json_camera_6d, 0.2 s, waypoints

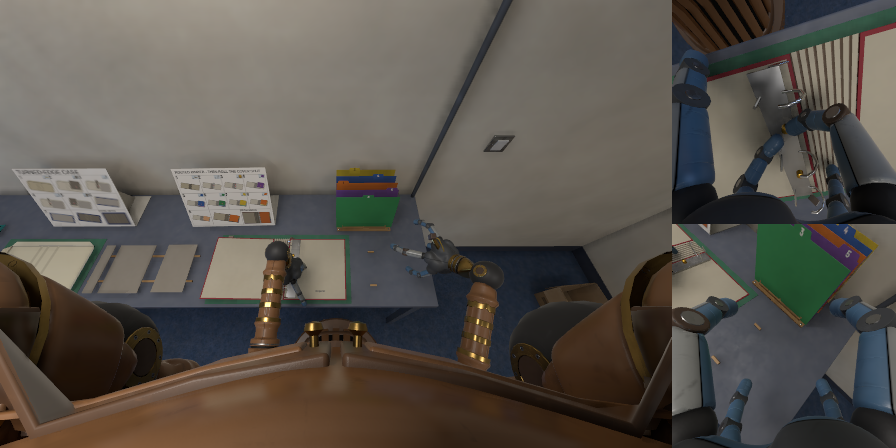R 303 87 884, -42 -20 88, 90 2 43, 169, tips 0 -94 179, 94 0 179, 0 94 179, -94 0 179. L -198 238 1010, 0 50 87, -86 44 -25, 11, tips 0 16 164, 129 0 171, 0 -14 162, -121 0 175. Base. Head 0 60. Camera 1011, 0 -50 -87
{"right": {"position": [0.303, 0.087, 0.884], "rotation": [0.110, -0.979, -0.173, 0.901, 0.025, 0.434], "gripper": 0.169, "thumb": [0.000, -0.094, 0.179], "index": [0.094, 0.000, 0.179], "middle": [0.000, 0.094, 0.179], "ring": [-0.094, 0.000, 0.179]}, "left": {"position": [-0.198, 0.238, 1.010], "rotation": [0.504, 0.750, -0.428, -0.864, 0.436, -0.253], "gripper": 0.011, "thumb": [0.000, 0.016, 0.164], "index": [0.129, 0.000, 0.171], "middle": [0.000, -0.014, 0.162], "ring": [-0.121, 0.000, 0.175]}, "base": [0.000, 0.000, 0.000], "head": [-0.001, 1.051]}

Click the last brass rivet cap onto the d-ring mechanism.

{"right": {"position": [0.289, 0.060, 0.884], "rotation": [-0.030, -0.975, -0.222, 0.883, -0.130, 0.452], "gripper": 0.156, "thumb": [0.000, -0.089, 0.179], "index": [0.084, 0.000, 0.179], "middle": [0.000, 0.084, 0.179], "ring": [-0.086, 0.000, 0.179]}, "left": {"position": [-0.199, 0.220, 0.979], "rotation": [0.508, 0.749, -0.425, -0.861, 0.442, -0.250], "gripper": 0.022, "thumb": [0.000, 0.023, 0.162], "index": [0.137, 0.000, 0.166], "middle": [0.000, -0.021, 0.162], "ring": [-0.132, 0.000, 0.168]}, "base": [0.000, 0.000, 0.000], "head": [-0.001, 1.051]}
